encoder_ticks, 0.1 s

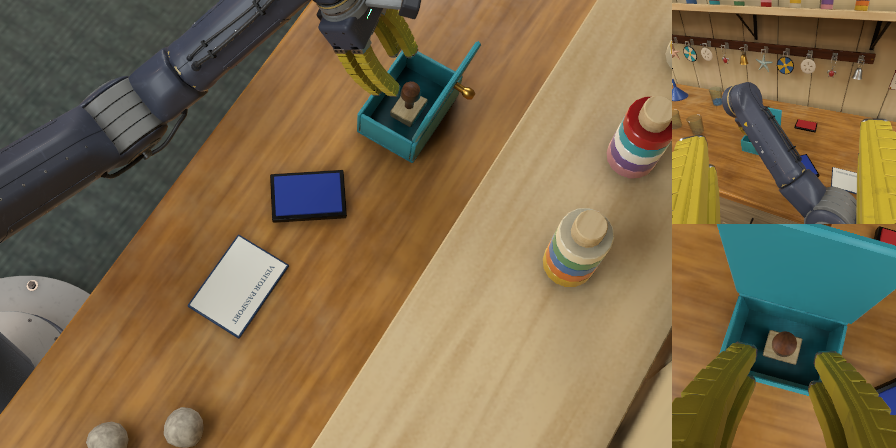R joints 56 -12 17 71 88 126 -4, 771 -325 112, 23 -46 -86, -89 -45 0, 48. L joints 77 32 -52 142 69 -77 -98, 473 -35 430, 54 -82 -19, -82 -56 13, 110. Camera 213 -847 1460, 23 27 -93, 76 -65 0
2683,1914,2238,2858,3048,3477,2007,48,2923,2411,1460,3664,2832,1176,929,110

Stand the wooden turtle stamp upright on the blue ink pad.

2680,1924,2237,2843,3072,3458,2028,47,2923,2410,1460,3663,2832,1176,929,110
